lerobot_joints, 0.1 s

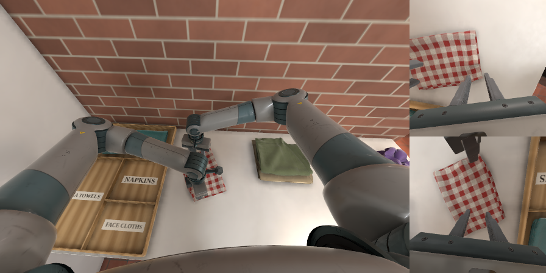R joints 76 16 -107 95 74 -72 -77, 543 -18 887, -1 -1 -100, 33 94 -1, 46. L joints 70 13 -110 120 60 -80 34, 369 -5 881, 0 0 -100, -98 -19 0, 41. Torso joints 858. Base. Head -7 51. Camera 133 -9 1578, 63 -7 -78, -11 -99 0
{"right_j1.pos": 76.3, "right_j2.pos": 16.0, "right_j3.pos": -106.8, "right_j4.pos": 95.4, "right_j5.pos": 74.4, "right_j6.pos": -71.7, "right_j7.pos": -76.5, "right_grip.pos": 36, "left_j1.pos": 70.2, "left_j2.pos": 13.1, "left_j3.pos": -110.4, "left_j4.pos": 119.7, "left_j5.pos": 60.3, "left_j6.pos": -79.7, "left_j7.pos": 33.7, "left_grip.pos": 32, "t1.pos": 858.2, "forward.pos": 0.0, "left.pos": 0.0, "turn_left.pos": 0.0, "pan.pos": -6.5, "tilt.pos": 50.6}

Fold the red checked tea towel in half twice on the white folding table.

{"right_j1.pos": 76.0, "right_j2.pos": 11.7, "right_j3.pos": -107.2, "right_j4.pos": 88.8, "right_j5.pos": 75.6, "right_j6.pos": -70.1, "right_j7.pos": -90.2, "right_grip.pos": 34, "left_j1.pos": 70.2, "left_j2.pos": 13.1, "left_j3.pos": -110.4, "left_j4.pos": 119.7, "left_j5.pos": 60.3, "left_j6.pos": -79.7, "left_j7.pos": 33.7, "left_grip.pos": 32, "t1.pos": 858.3, "forward.pos": 0.2, "left.pos": 0.0, "turn_left.pos": 0.0, "pan.pos": -6.5, "tilt.pos": 50.6}
